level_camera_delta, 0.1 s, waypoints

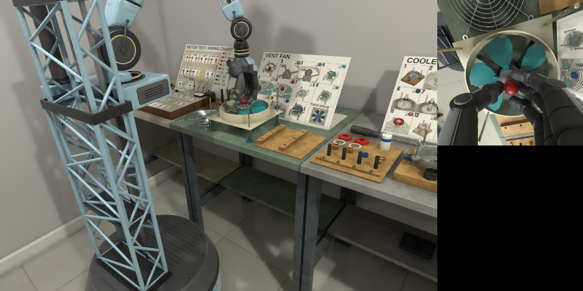R 73 390 1198, -1 100 0, 86 1 51, 26, tips 0 -23 175, 30 9 174, 0 27 178, -30 9 174. Camera 1322, -4 45 89, 100 8 0

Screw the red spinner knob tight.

R502500501499554499485t500515495i500503501m500484495r500503501
